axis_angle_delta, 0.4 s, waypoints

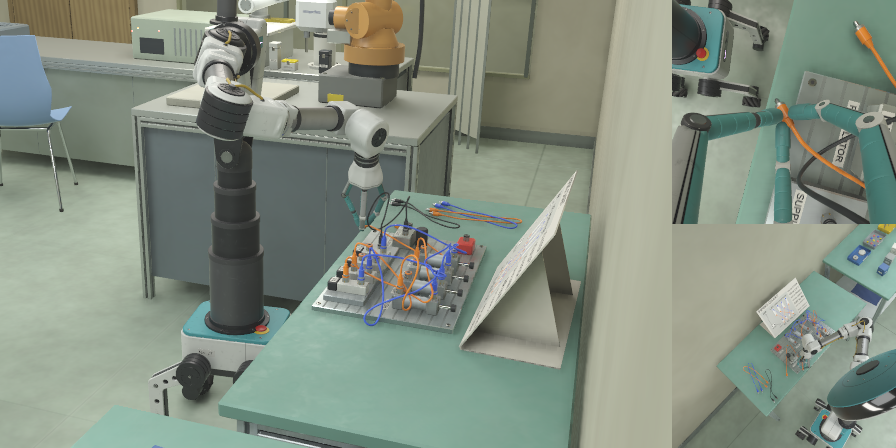R 404 -218 48, -7 36 -93, 92 -35 -20, 6, tips 0 -8 199, 11 5 199, -8 3 199. Base. Camera 683 -2142 787, -17 92 -36, 98 19 3

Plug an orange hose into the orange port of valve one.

position: 2.1 4.8 0.7; rotation: -0.19 0.48 -0.86 13.4; gripper: 0.0; thumb: 0.0 0.1 0.0; index: -0.4 -0.1 -0.1; middle: 0.5 -0.2 -0.1
base: 0.0 0.0 0.0
